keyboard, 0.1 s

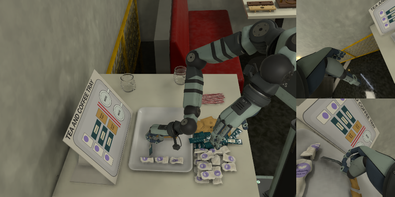R -65 1036 878, -42 91 4, -84 -40 37, 0, tips 13 34 90, 18 40 91, 5 38 54, -8 36 48. L 165 608 530, 0 100 0, 91 0 42, 81, tips 13 10 103, 18 -89 104, 3 -89 105, -11 -90 102. Base. Camera 1065, -5 66 75, 100 7 0

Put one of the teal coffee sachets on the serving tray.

-
